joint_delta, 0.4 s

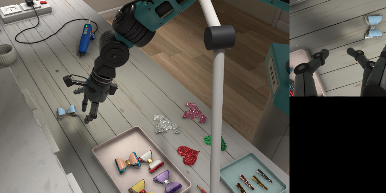R joints 71 61 76 -3 19 80, 258 -644 78, 18 -38 -91, -86 -51 4, 31, tips 0 -23 122, 19 84 111, 0 23 123, -19 86 109. Camera 793 -364 668, -73 -15 -67, -20 98 1

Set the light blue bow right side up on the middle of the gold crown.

R574606282445608474500t500500500i500503497m500500500r500500500
